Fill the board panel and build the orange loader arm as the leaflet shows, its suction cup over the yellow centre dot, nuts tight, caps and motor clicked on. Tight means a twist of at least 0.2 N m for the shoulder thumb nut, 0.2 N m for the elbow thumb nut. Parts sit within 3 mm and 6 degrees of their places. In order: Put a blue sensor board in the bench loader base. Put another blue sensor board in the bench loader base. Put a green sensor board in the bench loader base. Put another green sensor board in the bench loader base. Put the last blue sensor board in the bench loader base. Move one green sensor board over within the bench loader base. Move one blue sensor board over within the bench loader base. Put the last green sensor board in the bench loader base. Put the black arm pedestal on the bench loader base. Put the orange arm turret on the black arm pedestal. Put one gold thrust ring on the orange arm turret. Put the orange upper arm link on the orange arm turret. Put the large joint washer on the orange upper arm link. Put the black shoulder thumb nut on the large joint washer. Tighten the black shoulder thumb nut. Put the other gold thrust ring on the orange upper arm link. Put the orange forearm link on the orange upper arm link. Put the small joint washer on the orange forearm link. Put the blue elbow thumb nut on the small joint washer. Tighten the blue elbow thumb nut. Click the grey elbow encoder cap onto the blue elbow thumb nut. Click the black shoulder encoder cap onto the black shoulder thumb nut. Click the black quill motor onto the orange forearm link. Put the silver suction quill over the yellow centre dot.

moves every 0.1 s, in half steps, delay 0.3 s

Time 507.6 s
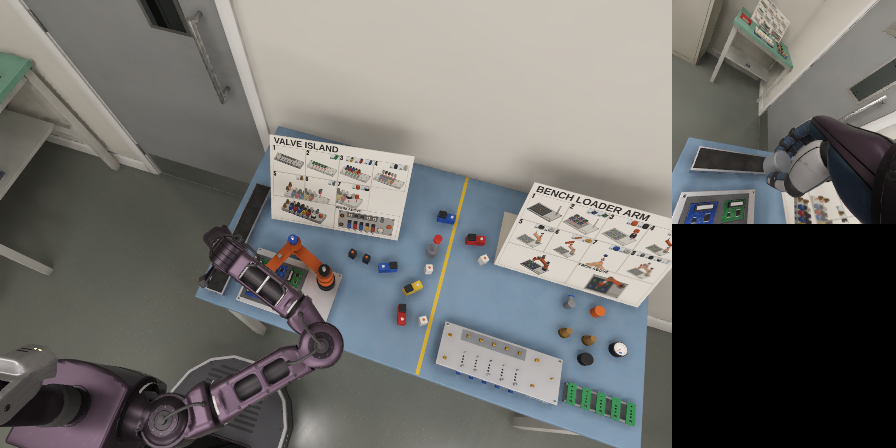C566 R423749343500600506436495576020t513521604i519554605m505553605r492536547l482535543e489719281

R497498497
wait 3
R509502510499496498500
R521504521499494498500
R530508529500492500500
R530508529500492500500
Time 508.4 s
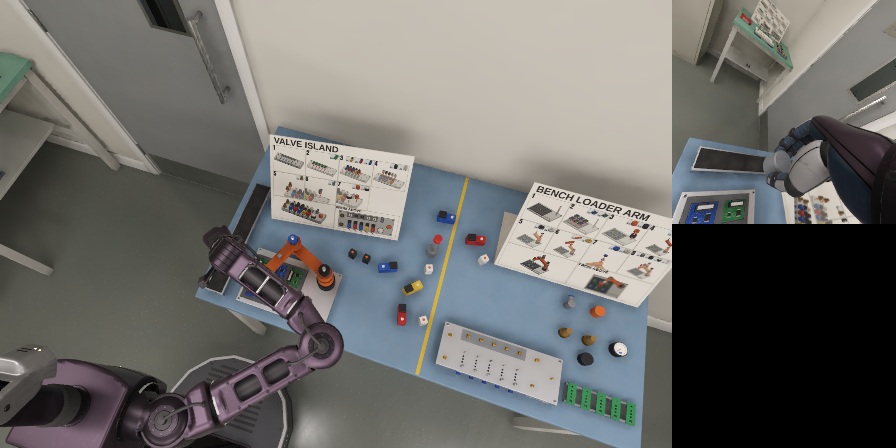C566 R424749344501600506435496576020t513521604i519554605m505553605r492536547l482535543e489719281

R521508521
R510508514501496498500
R504506505
hold
hold
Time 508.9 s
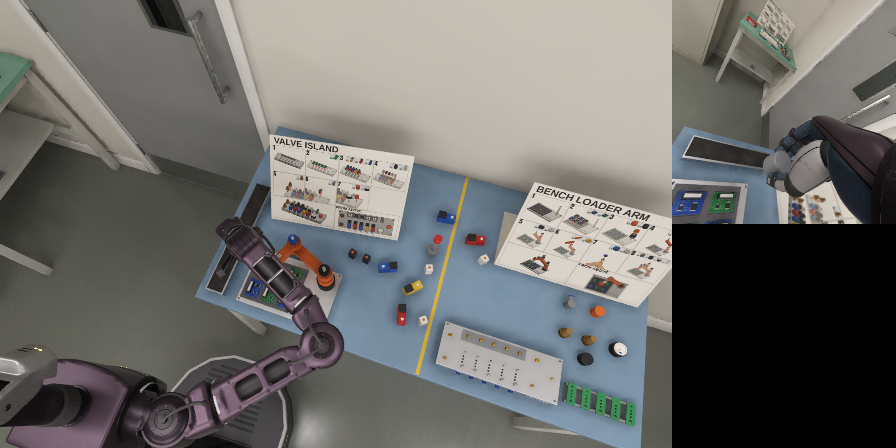C566 R430751350500600506431496572020t513521604i519554605m505553605r492536547l482535543e489720281

hold
B500496500
B502486500
B503472499
B504460498
B505454498
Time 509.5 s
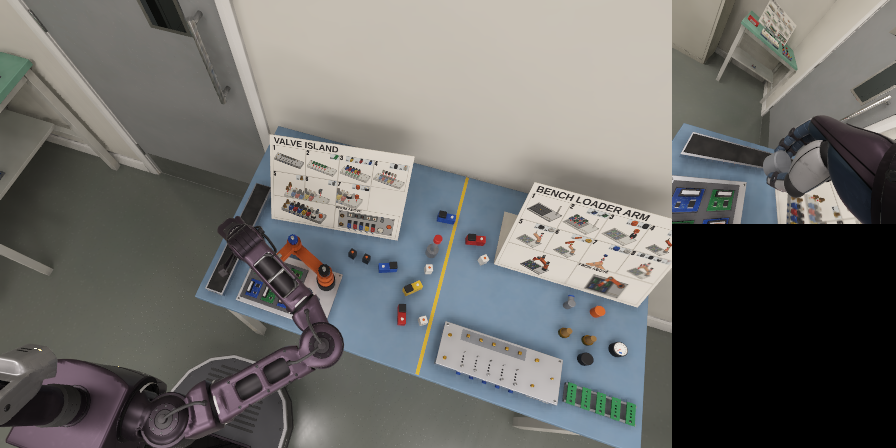C566 R431751350501600506430496572020t513521604i519554605m505553605r492536547l482535543e489721281

R505500496501500502500 B505456499
B504463499
R488498502t501527490i498487495 B503476499
B502490500
hold
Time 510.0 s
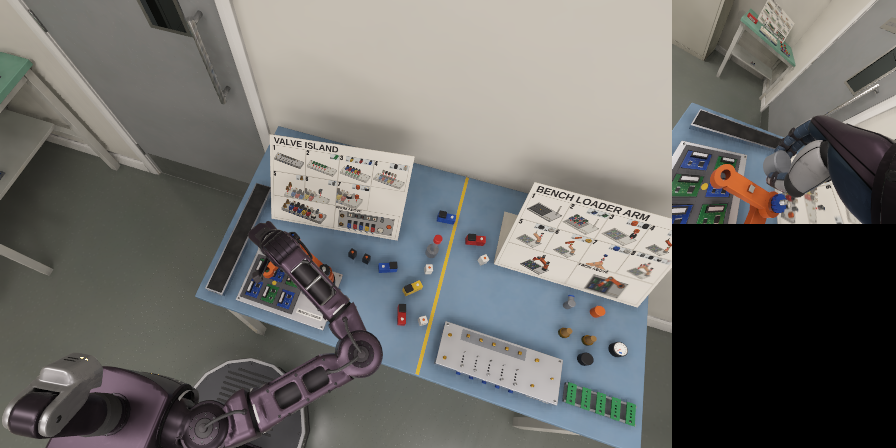C566 R453751346501600507431496572020t513521604i519554605m505553605r492536547l482535543e509721277

hold
hold
hold
hold
hold
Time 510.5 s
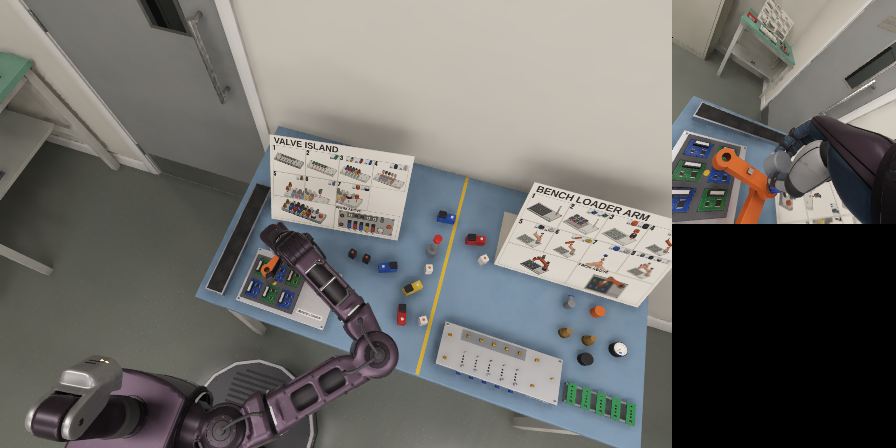C566 R457751346501600506431496572020t512521604i519554605m505553605r492536547l482535543e515721277

hold
R503506516
R512514534
R518526553
R521534563
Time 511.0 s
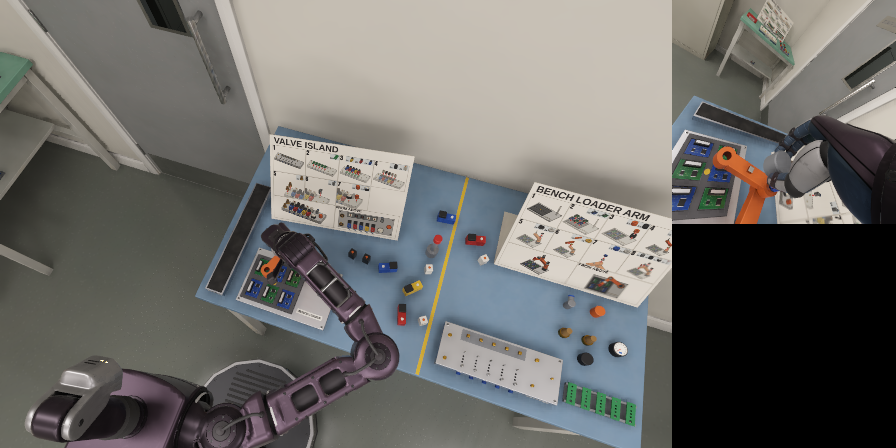C566 R458751346501600507431496572020t512521604i519554605m505553605r492536547l482535543e515721277

R519538555
R513538542
R507532523
R503524510
R499512502
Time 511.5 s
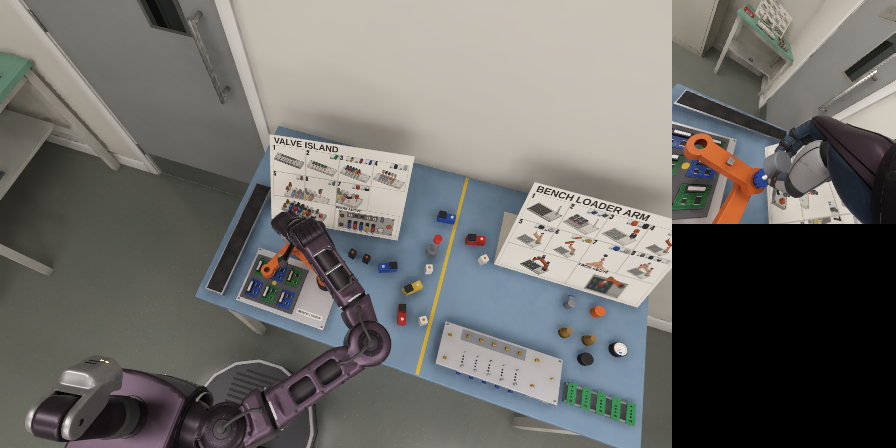C566 R463759359500600506431496572020t512521604i519554605m505553605r492536547l482535543e511726284

hold
hold
hold
hold
hold
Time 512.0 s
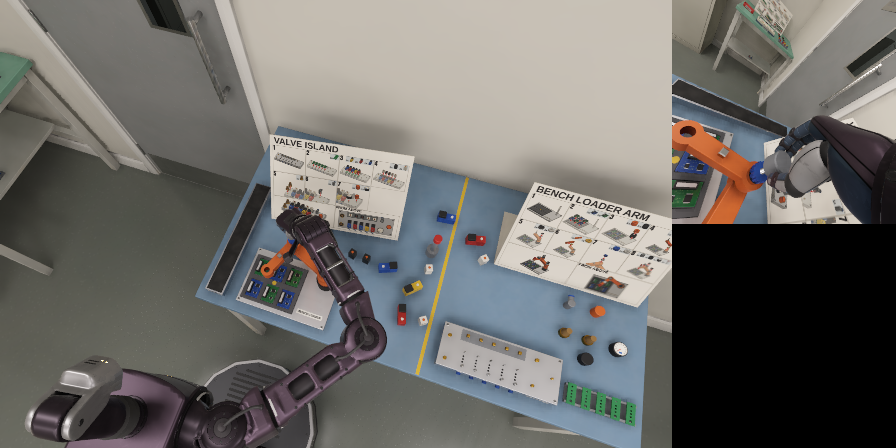C566 R464764362501600507431496572020t512521604i519554605m505553605r492536547l482535543e510727284

hold
R498500499
R499502496498502499500
R499506496
R498508499
R498510499
R498512499
R498512499
R498508499
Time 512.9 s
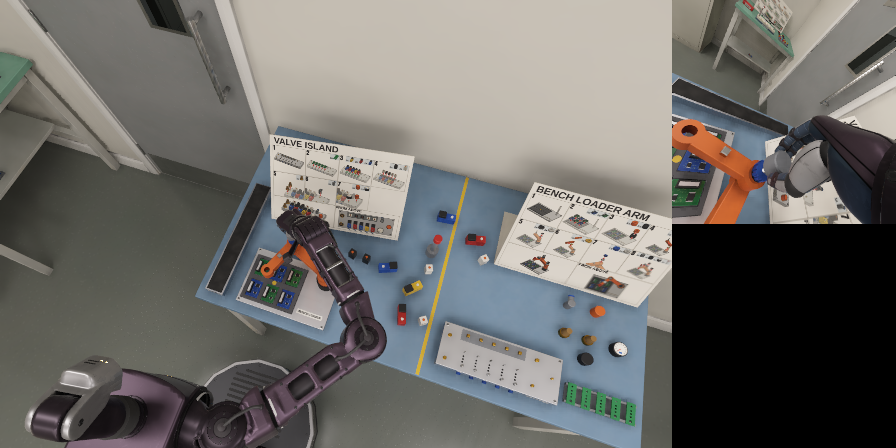C566 R464765361501600505432497573020t512521604i519554605m505553605r492536547l482535543e510728284

hold
hold
Rt503527490i499487496m499486493
hold
R497500497
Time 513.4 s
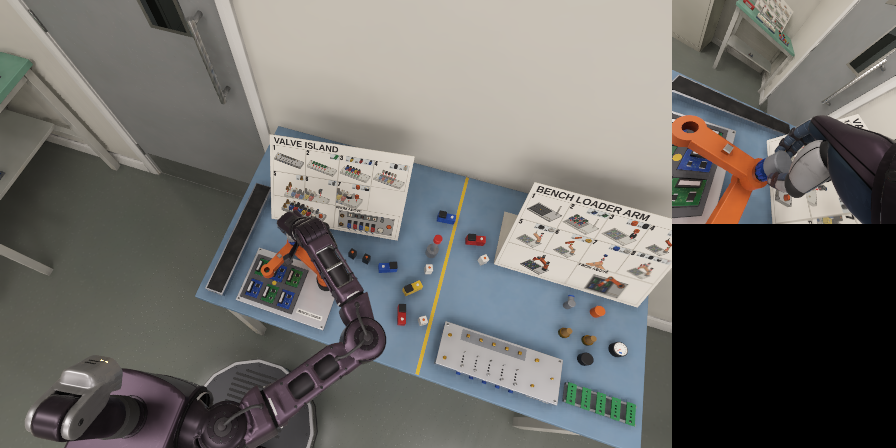C566 R464767361501600505431497573020t512521604i519554605m505553605r492536547l482535543e510729284

R498504499
R498508499
R498512499
R498512499
R498514499
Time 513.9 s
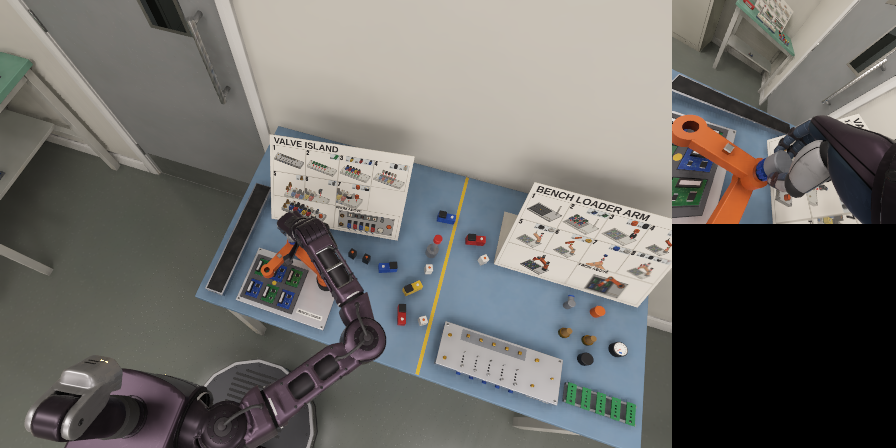C566 R464768361501600505431497573020t512521604i520554605m504552605r492536547l482535543e510729284

R498514499
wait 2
R499504498t502514497i498493498m501493497
R499494498t500499500i500499500m500499500
Rt500498500i500502500m500502500
R497496497t500496500i500504500m499503500
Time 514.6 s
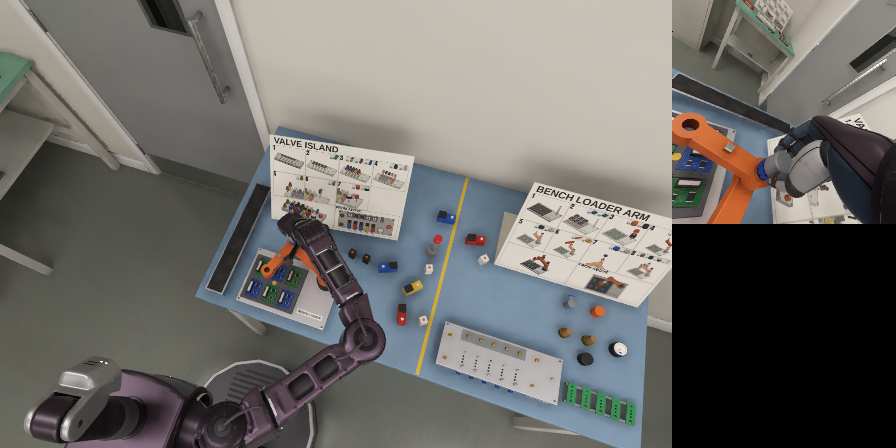C566 R464769362501600506432496573020t511521604i520554605m504552605r492536547l482535543e510730284

R497496497t500491500i500511500m500511500r500500501l500500501
Rt501491500i500512500m501514500r500497503l501498504
Rt501494500i500508500m501511500r500498505l500499503
Rt501499500m501504500r500499503l500498504
Rm501500500r500500502l500499503
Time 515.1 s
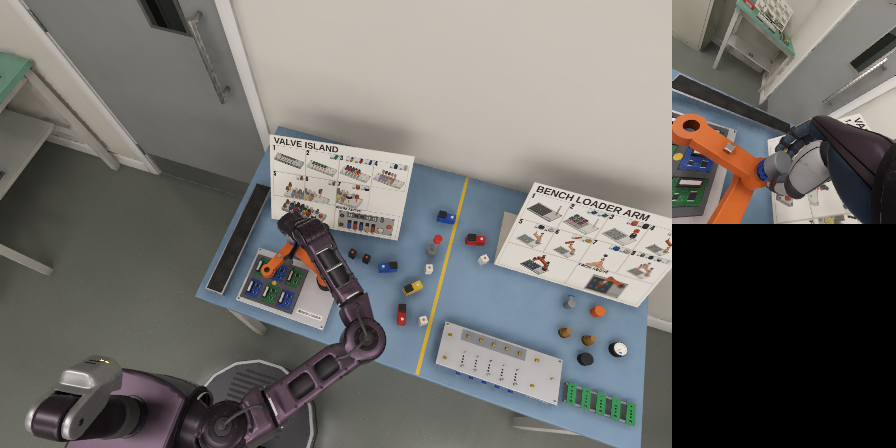C566 R464768361501600505432497573030t512516605i520559606m503558605r492536547l482535543e510729284

R498486499t500498500i500503500m501502500r500500502l501499503
R498466499e502478501
R501446489500494500500r500500502
R507436475500486500500r500500502l500500501
R514448458498478501500
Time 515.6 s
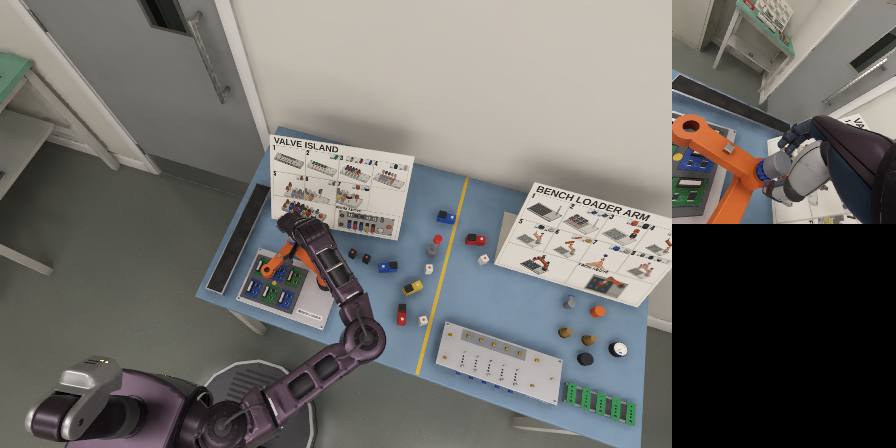C566 R464767361501600505432497573044t513511605i520568606m505568605r492534552l482533549e510729284

R520476444498470501500
R524506434498464499500r500500501
R523522432498462499500
R524528434496464501500
R523532432496464501500
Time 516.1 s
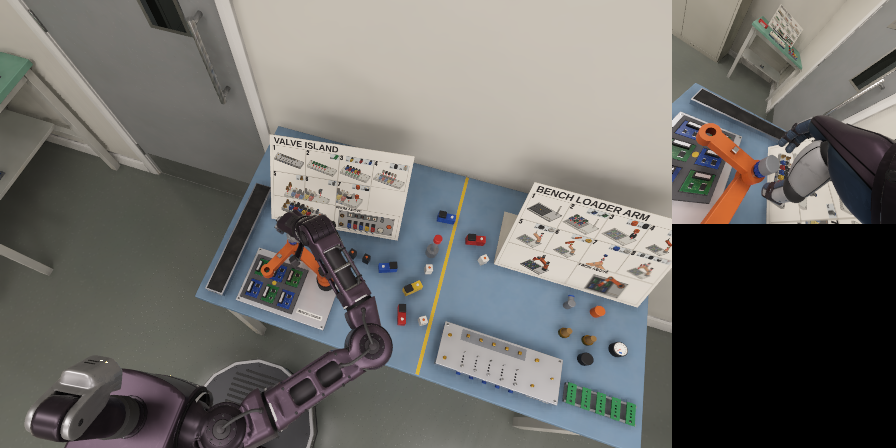C566 R467756354500600505422497562049t512509605i520570606m505570605r492534555l482533550e513724280

R523536432496462499500
R523538432498462499500
R524542434498462499500e513502460
R526544434498462499500e513490460
R525546432498464499500e512486463
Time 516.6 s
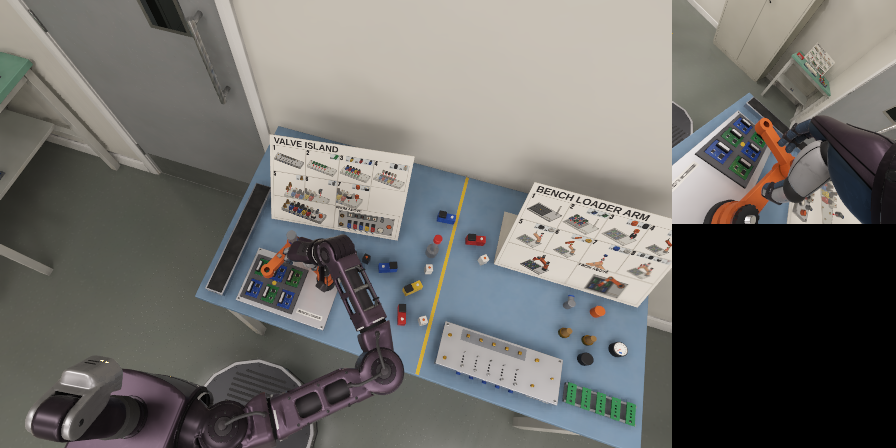C566 R475764335499600503405498530049t512509605i520570606m505570605r492533555l482533550e519728266

R523550432498464499500e510490464
R524556434498464499500e507498469
R523562437498464499500e504506474
R519566446498468499500e502512480
R514562458498476499500
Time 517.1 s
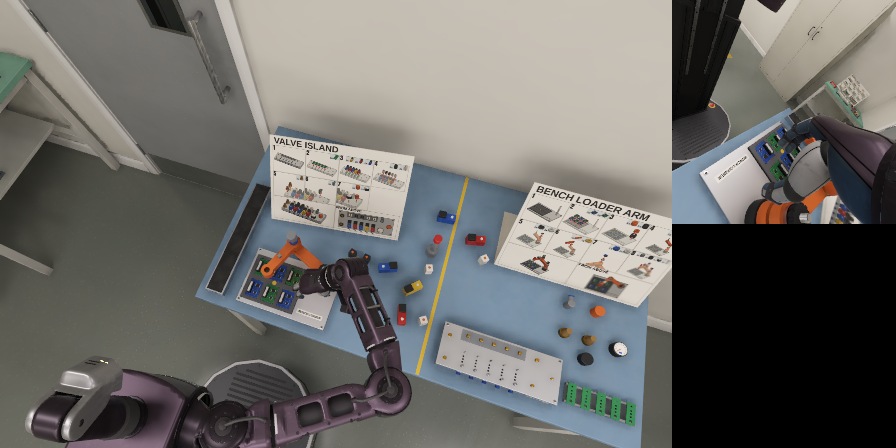C566 R481775320499600502400499501049t512509605i520570606m505570605r492533555l482533550e521726258

R509552474499486498500
R502540487499494498500
R499524496
hold
hold
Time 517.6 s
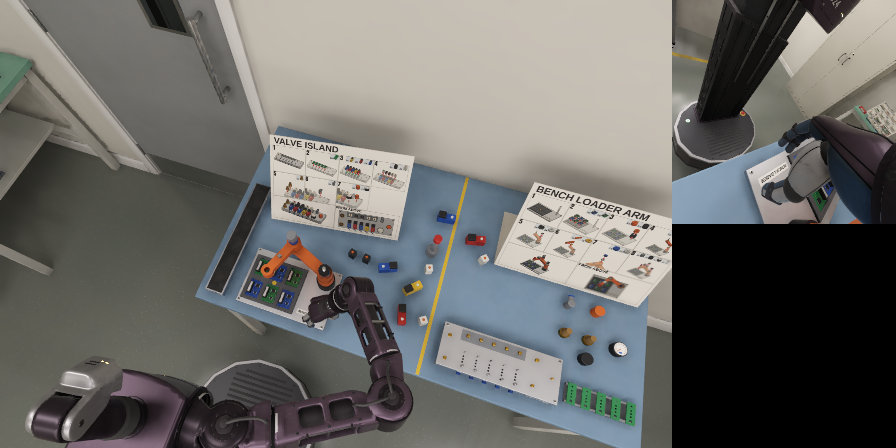C566 R486790307500600500403500477049t512509605i520570606m505570605r492533555l482533550e522729254

hold
hold
hold
R498500501
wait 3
B500499500
B501496500
B502491500
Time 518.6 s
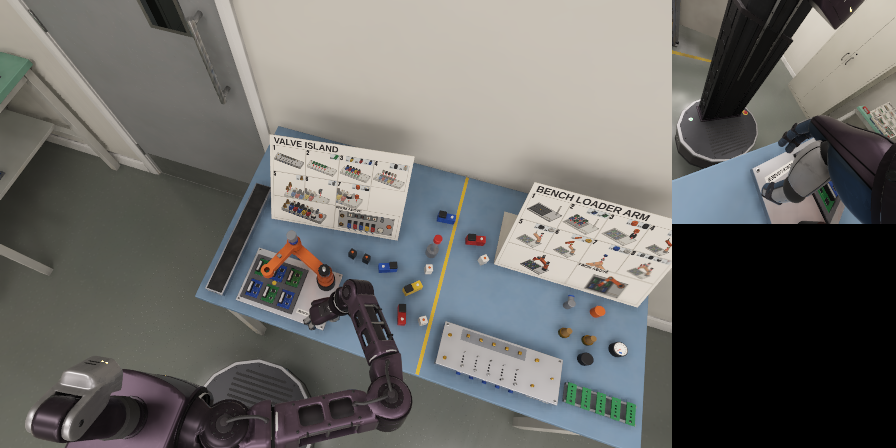C566 R486793307500600500403500477049t512509605i520570606m505570605r492533555l482533550e522730254

B502485500
B503480500
B504476500
B505471501
B506467501
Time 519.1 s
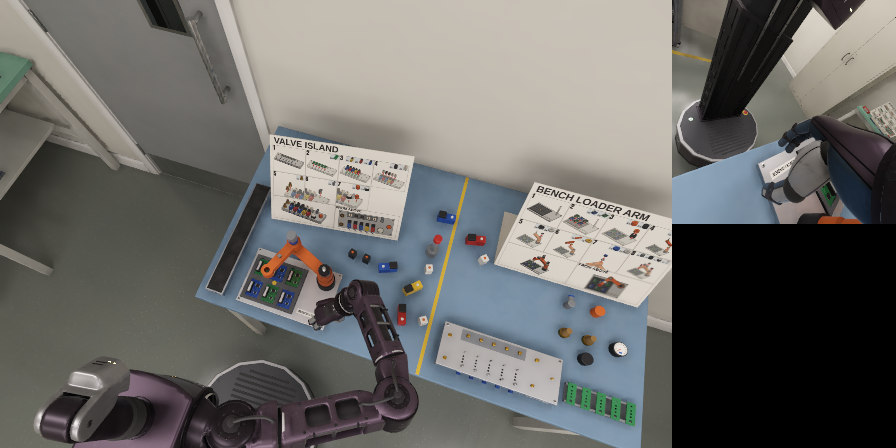C566 R491793306500600500403500477049t512509605i520570606m505570605r492533555l482533550e525730254

B506463500
B507458500
B507455501
B508451501
B509448500
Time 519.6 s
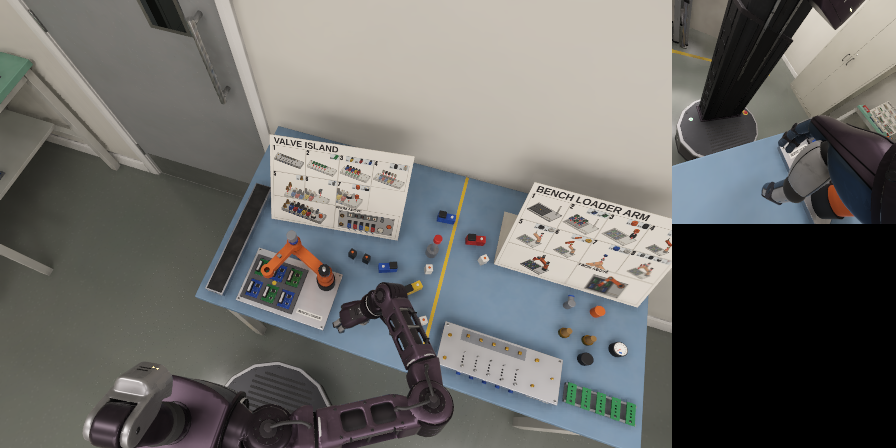C566 R511793304500600500403500476049t512509605i520570606m505570605r492533555l482533550e546730251

B509445500
B509443501
B510441501
B511439501
B511437501
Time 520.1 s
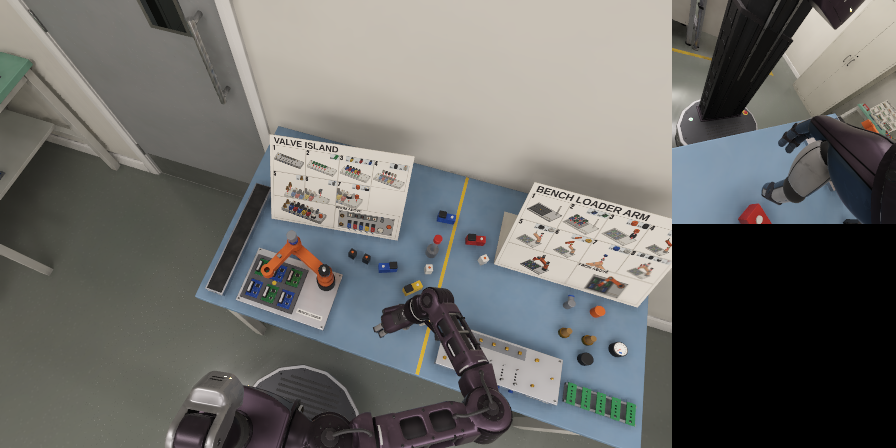C566 R539793301500600500403500476049t512509605i520570606m505570605r492533555l482533550e575730248

B510436501
B510437501
B511436501
B511435500
B510436500
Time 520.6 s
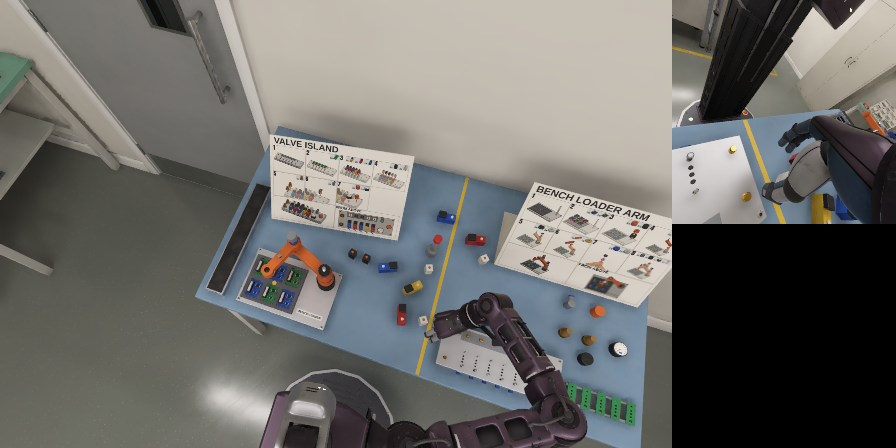C566 R570794298500600500403500476049t512509605i520570606m505570605r492533555l482533550e603730246

B510437501
B511438501
B510440501
B510441501
B509444501
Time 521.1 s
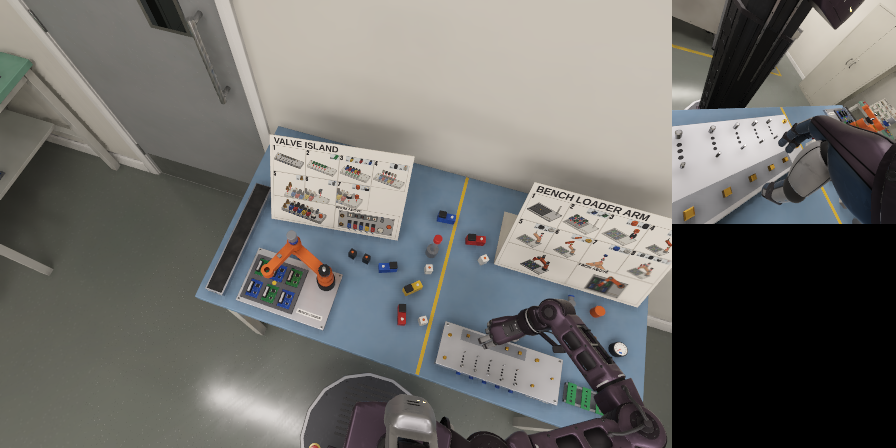C566 R605793294500600500403500476049t512509605i520570606m505570605r492533555l482533550e637730242

B509447500
B508449500
B508453500
B507456501
B507461501
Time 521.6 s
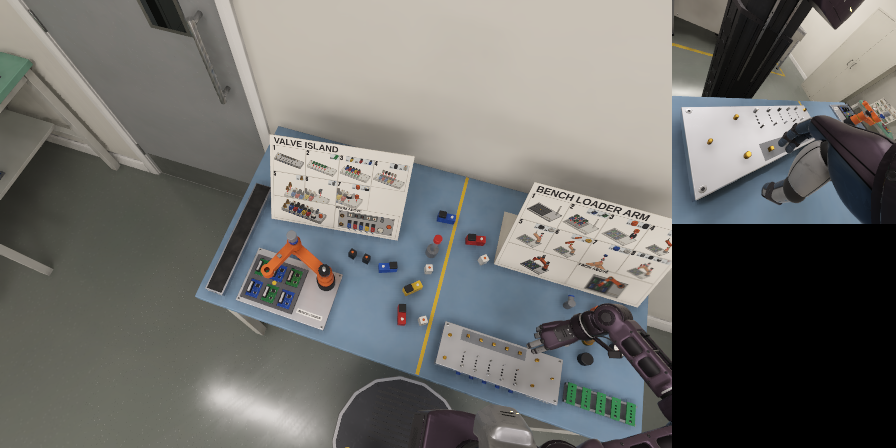C566 R638794291500600500403500475049t512509605i520570606m505570605r492533555l482533550e674730238

B506465501
B505469500
B504474500
B504478500
B503483500
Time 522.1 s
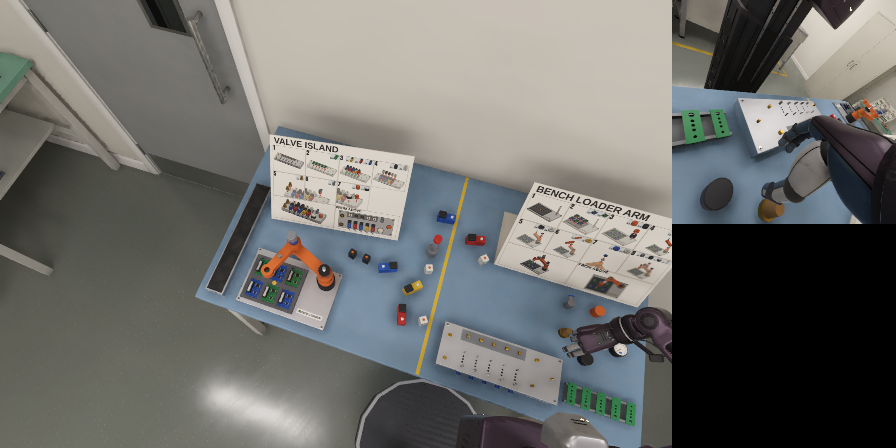C566 R657794289500600500403500475049t512509605i520570606m505570605r492533555l482533550e692730237

B502488500
B501493500
hold
hold
R503514489
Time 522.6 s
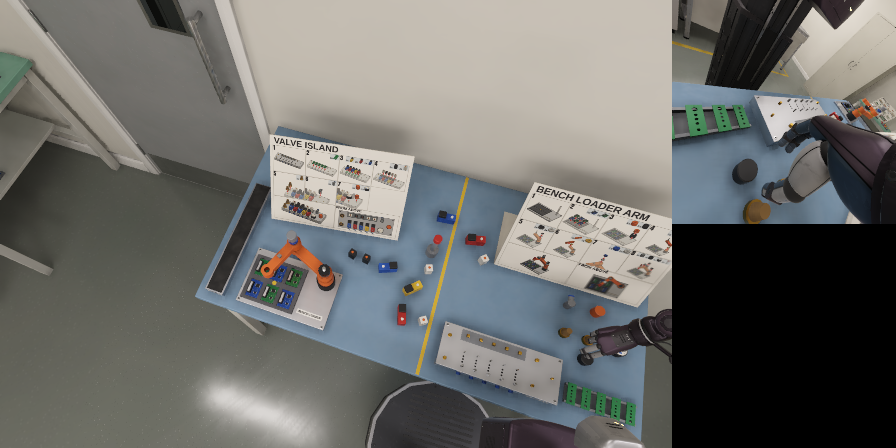C566 R667794288500600500403500475049t512509605i520570606m505570605r492533555l482533550e703730236

R508532479500502500500
R509550476
R505558484500502500500
R500560494
R498554499
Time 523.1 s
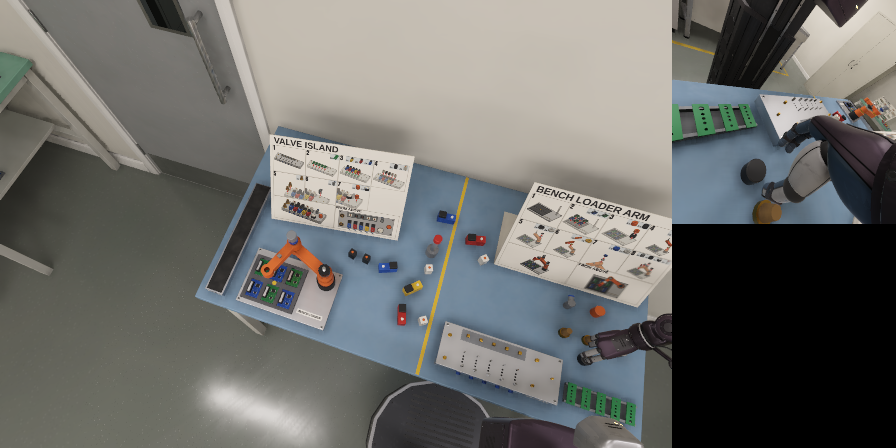C566 R669799285500600500403500476049t512509605i520570606m505570605r492533555l482533550e704732234

R498540501
R498528499
R498514499
hold
hold
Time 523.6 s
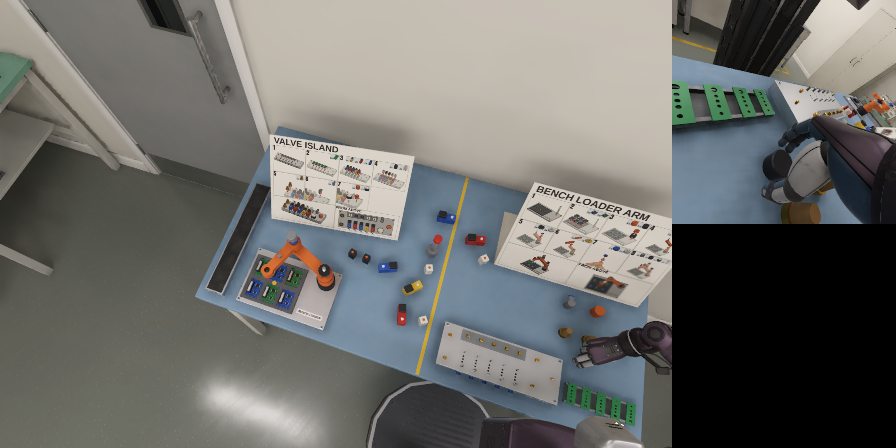C566 R669811284500600500403500476049t512509605i520570606m505570605r492533555l482533550e703737235

Rt500505500i500496500m500495500
hold
Rt500505500i500496500m500495500
Rt500504500i500494500m500495500
Rt500504500m500495500
Rt500504500i500494500m500495500
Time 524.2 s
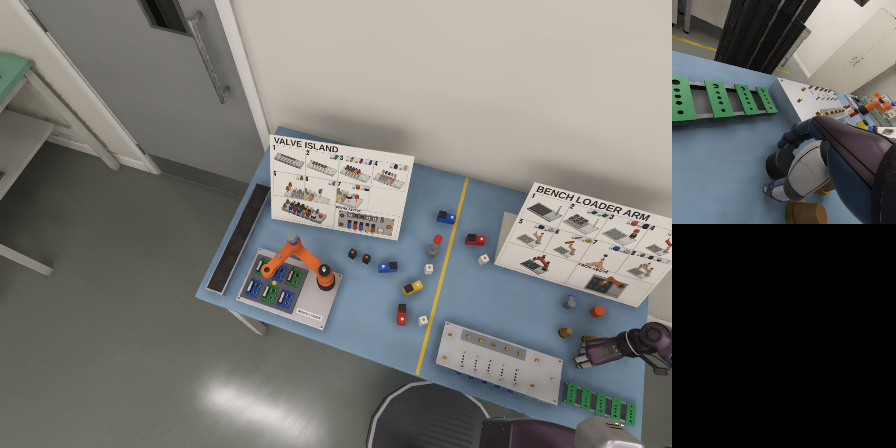C566 R669812284500600500403500476041t512512605i520567606m505566605r492533555l482533550e702737236

Rt500504500i500493500m500495500
Rt500504500i500494500m500495500
Rt500499500i500493500m500500499
Rt500502499i500498499m500499499
Rt501512497i499494498m500495498r500500499l500500499
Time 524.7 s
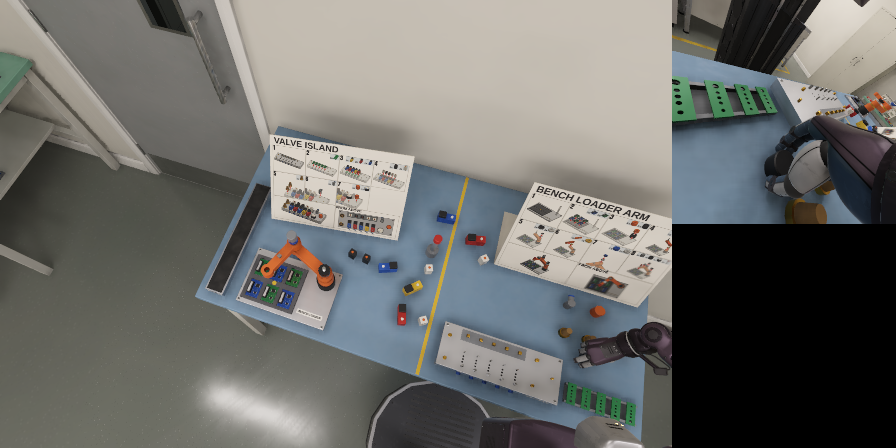C566 R669812284500600500403500476030t513517605i520558606m505560606r492533555l482533550e702737236

Rt502523494i498491497m500490497r500500497l501500498
Rt502521495
Rl501500498
Rr500500498l500500498
Rr500500498
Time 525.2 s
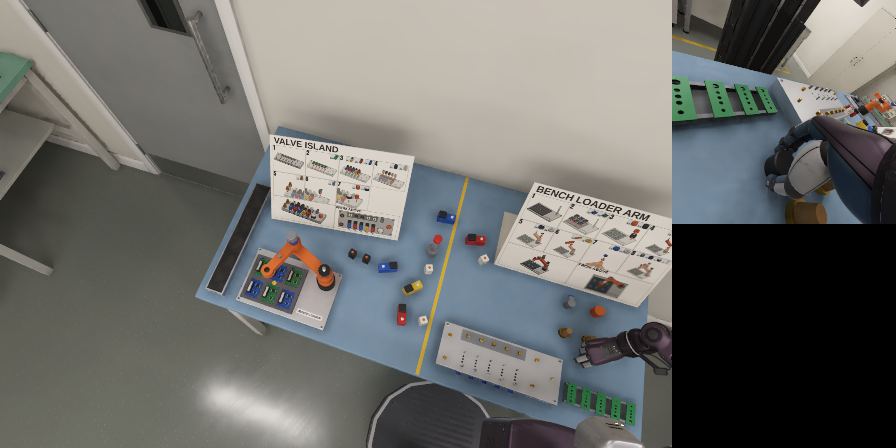C566 R669812284500600500403500477026t513519604i520556605m506559605r492533553l483533548e702737236

Rr500500498l500500498
hold
R496488501r500500498l500501498
R490466503500502500500
R474444510500510500500
R450434520500520500500m499490497r500501499l500501498
R430430530500526500500e504474507
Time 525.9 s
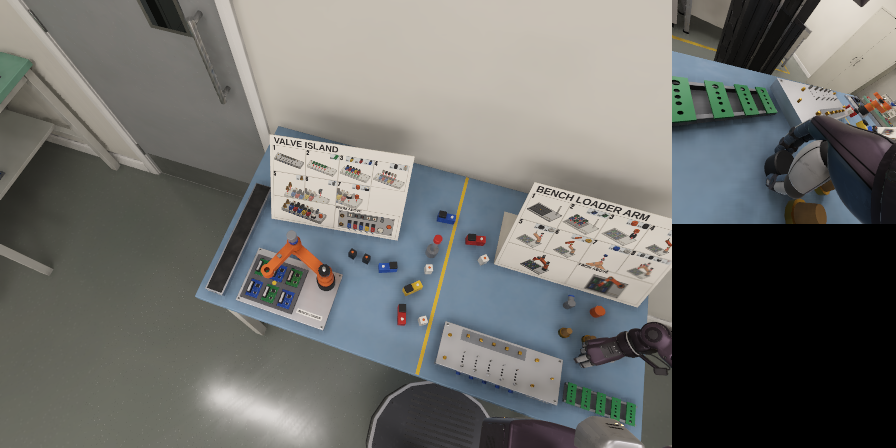C566 R669811284500600500403500477026t513519604i520556605m506559605r492533550l482533545e703736235

R419434535500530500500
R420442533500530500500t502521494i499489497m500489496r499501499l500501499
R429452528501526502500t502524493i499488497m500488496
R446464521501520502500t502526491i498487496m500487495
R463476515500514500500r500501499
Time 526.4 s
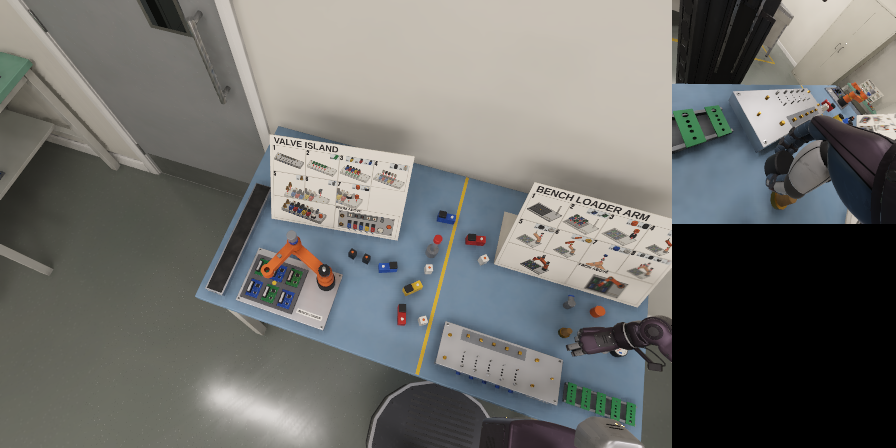C566 R656796289501600500400501494026t513519604i520556605m505559605r492534548l482534543e703732236

R478486509500508500500
R489492503501504502500r500501499
hold
hold
hold
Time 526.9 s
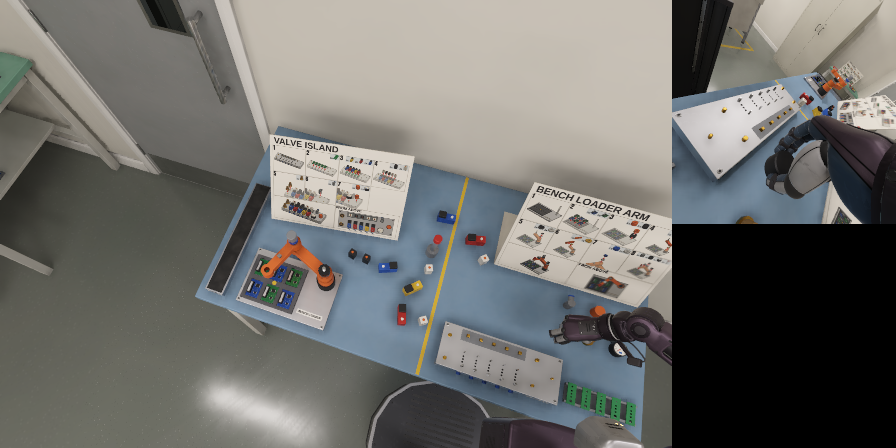C566 R644788294501600500400501510025t513519604i520556606m506558605r492535547l482535542e702731241

hold
hold
R500502500
hold
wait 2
B501501503
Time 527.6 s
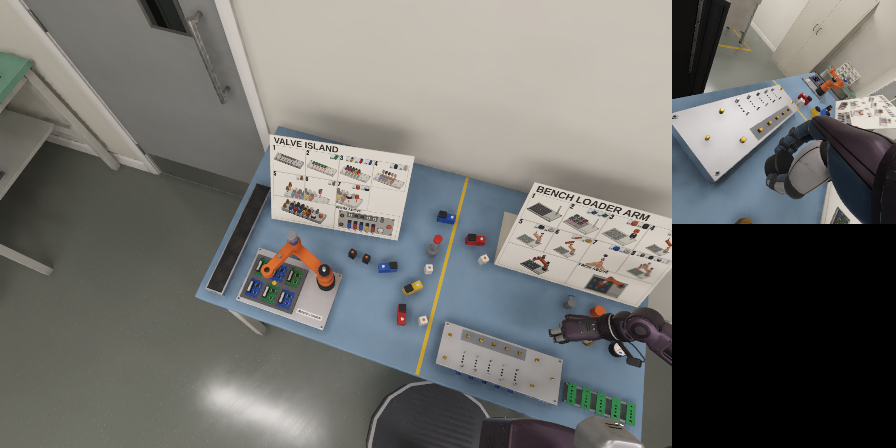C566 R644788295500600500401500511025t513519604i520556606m506558605r492536547l482535542e703731241

B505507511
R496500501499500498500 B509516524
R493500504 B514526537
B518533547
B521540557
B523546565
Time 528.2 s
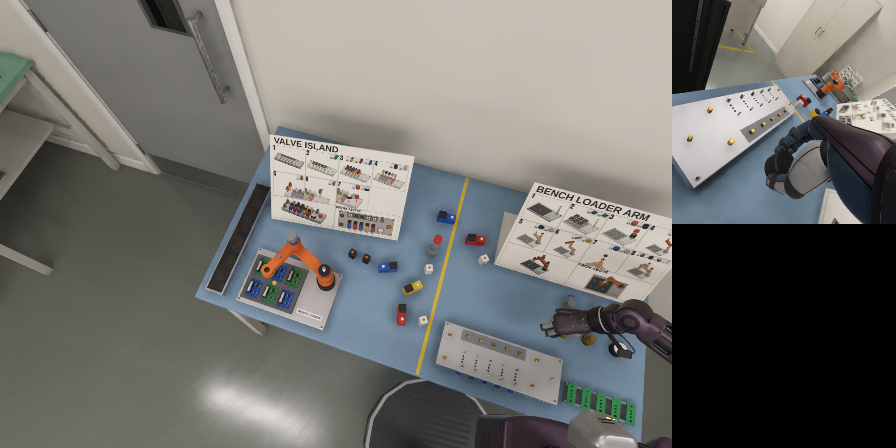C566 R637788301500600501400500506025t513519604i520556606m506558605r492536547l482535542e699731248

B525550572
B526552575
B527553576
B527554576
B526552574
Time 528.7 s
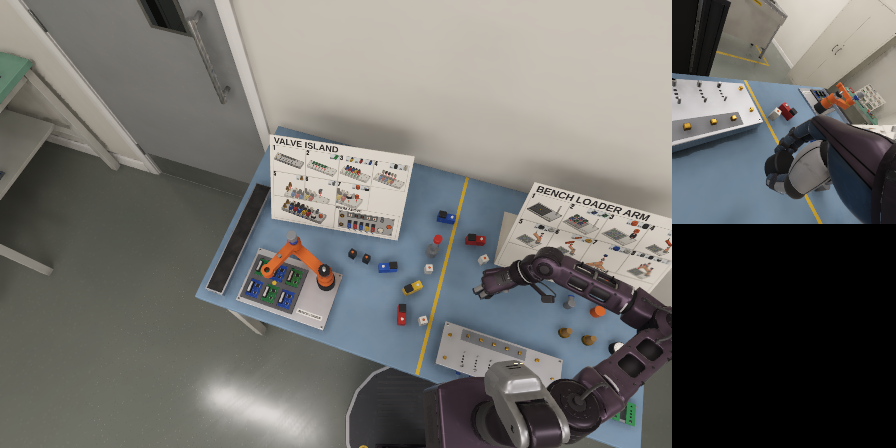C566 R588788330500600500402500479025t513519604i520556606m506558605r492536547l482535542e661731297

B524548569
B522542561
B519537553
B515529542
Rm499486495 B512521531
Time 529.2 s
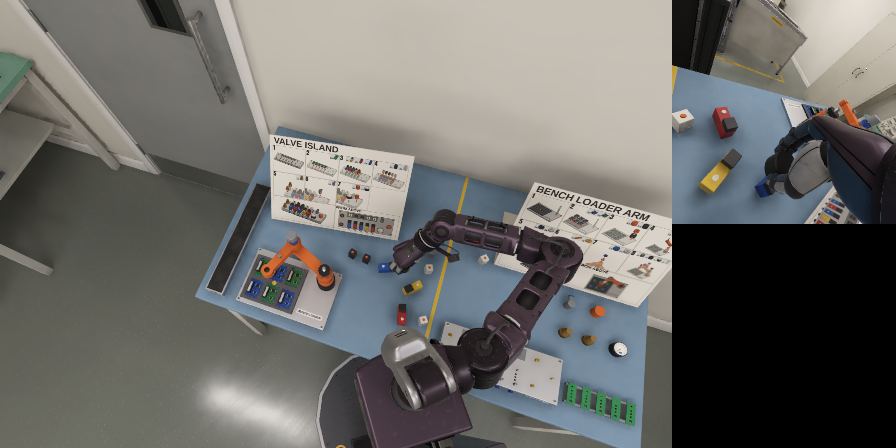C566 R534788346500600500411500454025t513519604i520556606m506558605r492536547l482535542e613731333

B507512518
hold
hold
R499476496 B500500500
R488452495500504500500
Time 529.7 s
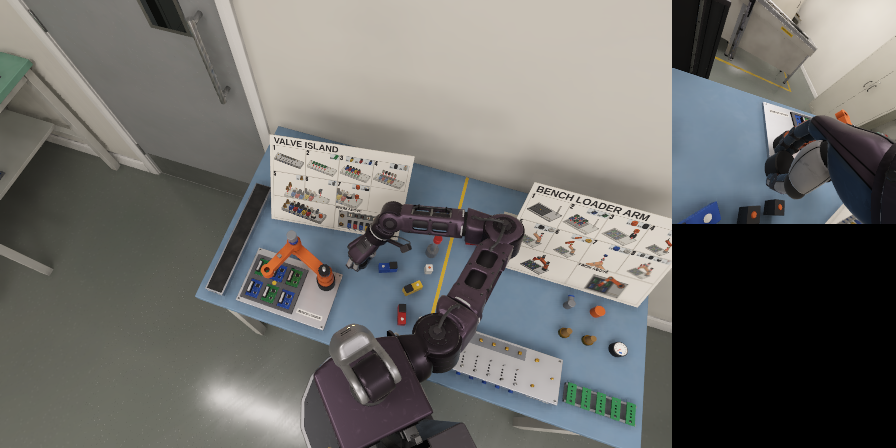C566 R513788348500600500416500445025t513519604i520556606m505558605r492536547l482535542e593731343

R461432489500512500500
R440426483500522500500
R420436476500530500500
R408456474500532500500
R411476475500532500500e436486536
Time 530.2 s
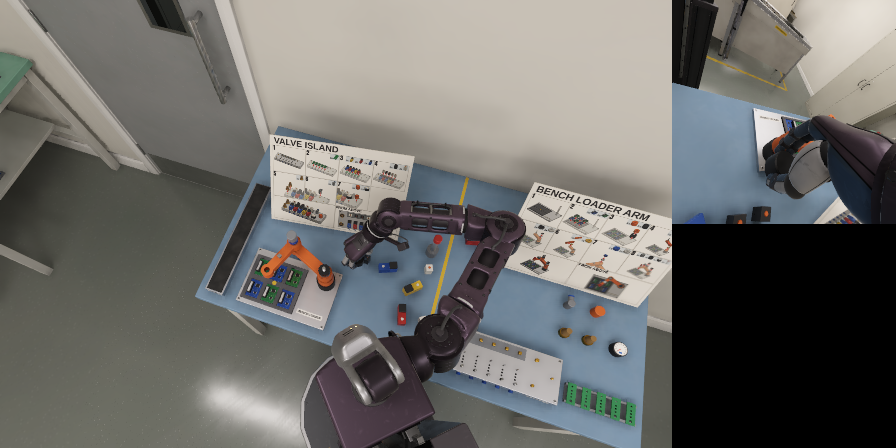C566 R507775346500600500412500452025t513519604i520556606m505558605r492536547l482535542e590727345

R426490477499528502500
R453506483499518502500
R474514489501510502500
R490512495
hold
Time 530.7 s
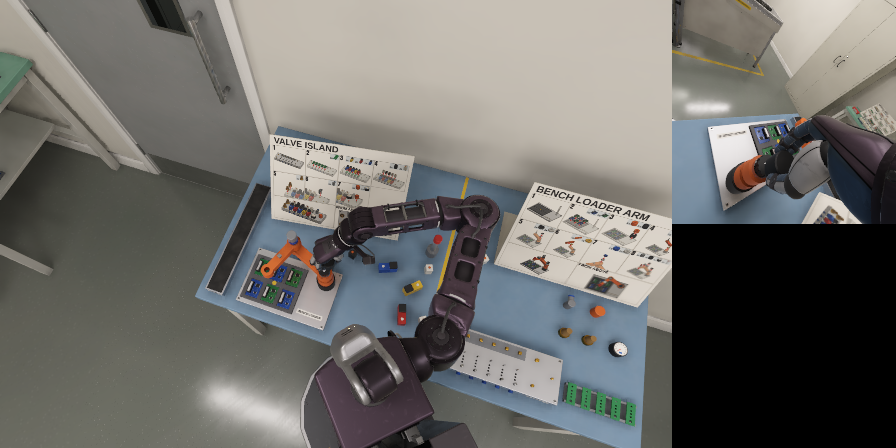C566 R488770340500600500403500475025t513519604i520556606m505558605r492536547l482535542e576725353

R499502498500500500500
hold
hold
hold
hold
R498500499
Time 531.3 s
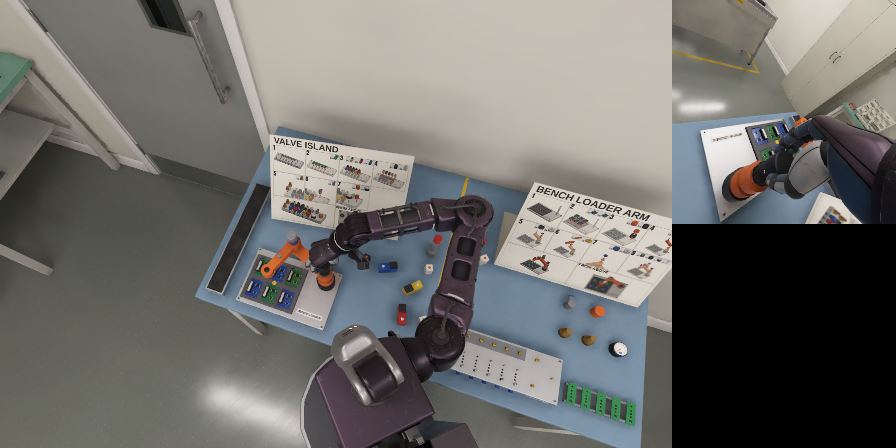C566 R487772340499600500403500477025t513519604i520556606m505558605r492536547l482535542e575726353

R495506497t501525492m500486494
R495510497499500498500
R498512499
R499510498
R499510498
R499512496
hold
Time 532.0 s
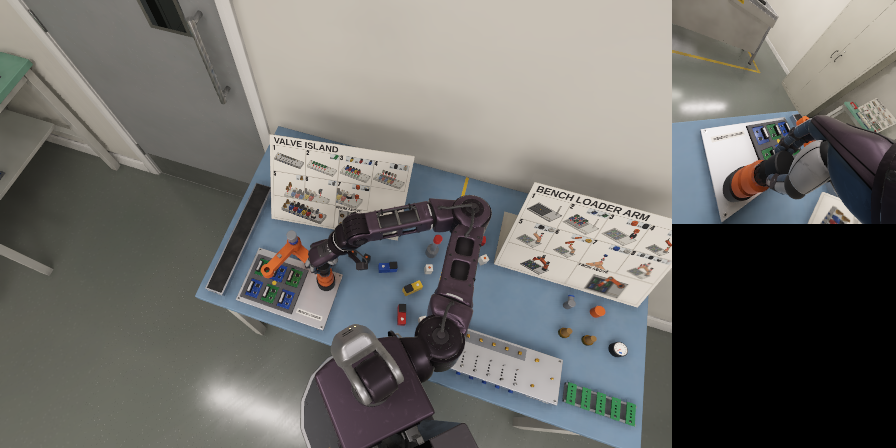C566 R486774340500600500403500477025t512519604i520555605m505558605r492536547l482535542e574727354

hold
hold
hold
hold
hold
hold
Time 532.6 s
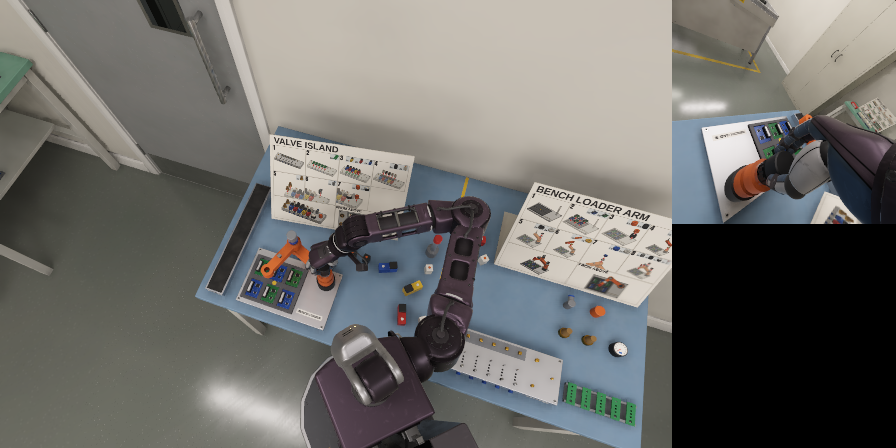C566 R486776340500600500403500477025t512519604i520555605m505558605r492536547l482535542e574728353

R498500499
R497506497
R499510496
R499512498t503526492
R499514498
R499516498
R499516498
R498500499
hold
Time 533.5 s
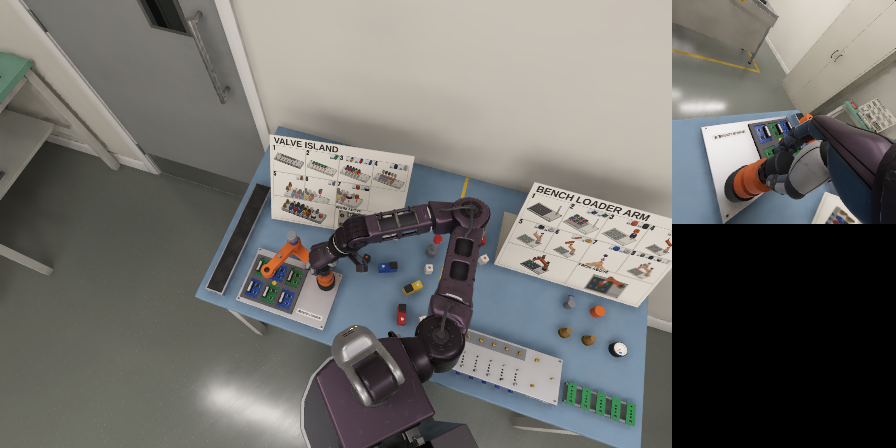C566 R486777340500600500403500477025t511518604i520555605m505558604r492536547l482535542e574729353

R498502499500500500500
hold
hold
hold
Rt502516496i499494498m500492497
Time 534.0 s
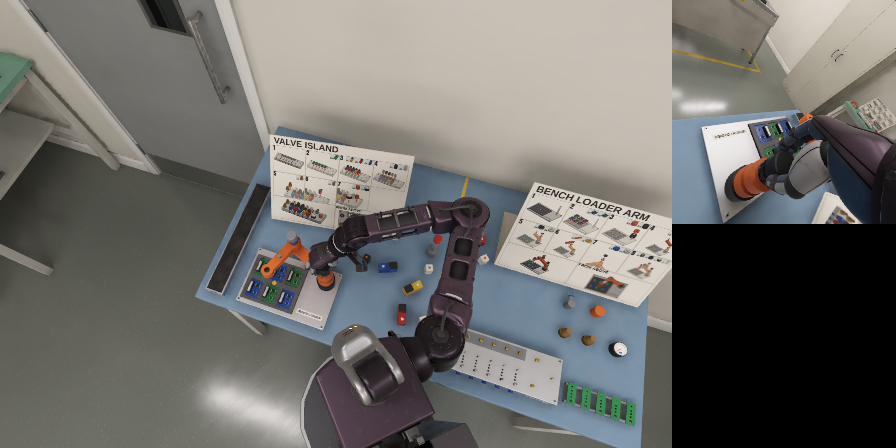C566 R486777340500600500403500477025t512518604i520555605m505558604r492536547l482535542e574729353

Rt500501500i500499500m500499500
Rt500498500i500502500m500502500
Rt500496500i500504500m500504500
Rt500493499i500511500m500509500r500500501l500500501
R499500498t501490500i500515500m500513501r500499503l500499503
Rt501493500i500511500m500508501r500498506l501498505
Rt501498500i500505500r500500504l500499503
Rr500500502l501498503
Rr500500502l500499502
